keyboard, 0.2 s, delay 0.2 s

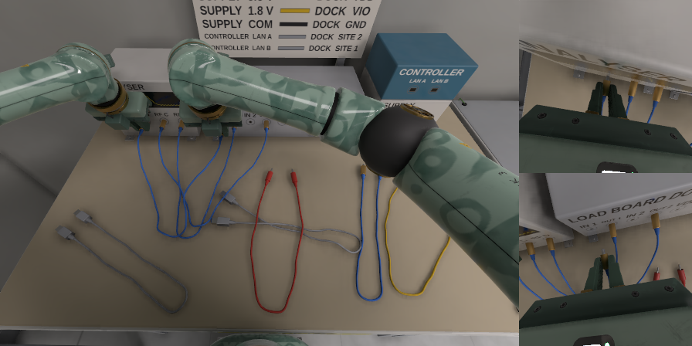R -89 381 402, 1 92 40, 100 -1 1, 11. L -295 409 449, -1 92 40, 100 2 0, 11. Base. Head 0 54. Camera 472, 0 80 59, 100 0 0

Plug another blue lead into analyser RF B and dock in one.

R> x11 L> w5 x11
